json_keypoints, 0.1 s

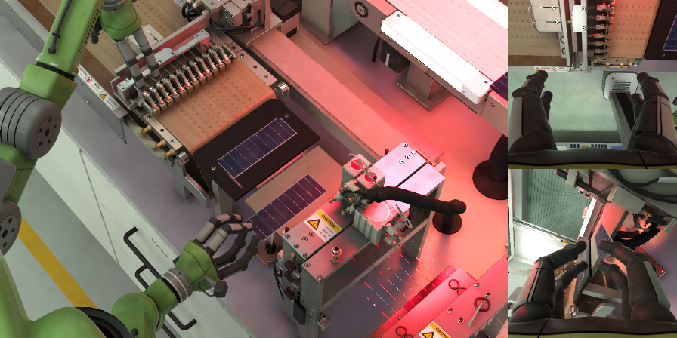R 490 16 215, 100 4 -4, -2 -43 -90, 15, tips 18 -15 146, 18 16 147, -18 15 146, -18 -16 147. L 517 396 357, 0 0 -100, 0 -100 0, 126, tips 18 74 147, 18 -74 147, -18 -74 147, -18 74 147. Camera 34 -581 1592, 34 42 -84, 76 -65 -2
{"right": {"points": [370.0, 11.2, 219.9, 490.2, 23.2, 230.6, 489.4, 8.2, 198.7], "thumb": [18.4, -15.4, 146.1], "index": [18.4, 15.9, 146.6], "middle": [-18.4, 15.4, 146.2], "ring": [-18.4, -15.8, 146.8]}, "left": {"points": [517.2, 396.1, 477.5, 517.0, 323.1, 357.5, 517.1, 469.2, 357.5], "thumb": [18.4, 74.0, 146.6], "index": [18.4, -74.1, 146.5], "middle": [-18.4, -74.1, 146.5], "ring": [-18.4, 74.1, 146.5]}}

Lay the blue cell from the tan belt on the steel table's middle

{"right": {"points": [377.9, 17.0, 233.7, 498.5, 29.8, 236.3, 496.6, 3.3, 212.8], "thumb": [18.4, -15.5, 146.1], "index": [18.4, 15.4, 146.6], "middle": [-18.4, 14.9, 146.2], "ring": [-18.4, -15.9, 146.8]}, "left": {"points": [516.9, 396.0, 477.6, 516.9, 323.1, 357.6, 517.0, 469.2, 357.7]}}
